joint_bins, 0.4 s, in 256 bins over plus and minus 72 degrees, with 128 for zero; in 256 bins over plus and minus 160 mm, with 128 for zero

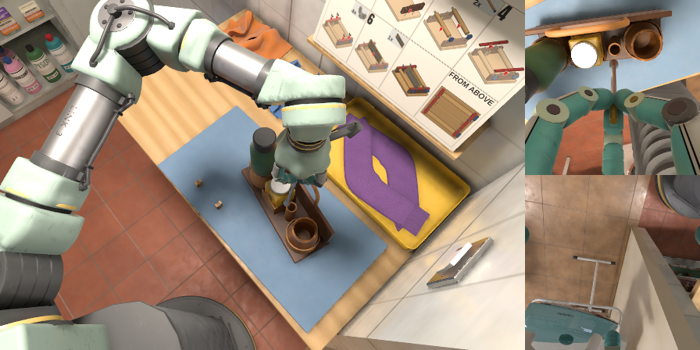R joints 93 76 -76 116 -130 132 83, 382 -410 283, 0 0 -100, 0 100 0, 142, tips 0 -82 147, 71 41 147, -71 41 147. L joints 110 48 -101 104 -114 111 -41, 487 263 293, 2 1 -100, 51 -86 0, 3, tips 0 10 146, 8 -3 146, -9 -4 145. Torso joints 430. Base. Camera 331 43 891, 14 38 -92, 93 -36 0

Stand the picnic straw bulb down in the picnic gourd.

128 128 128 128 128 128 128 255 128 128 128 128 128 128 128 128 128 127 127 128 128 127 127 130 0 128 128 128 128 128 128 128 128 128 128 128 128 128
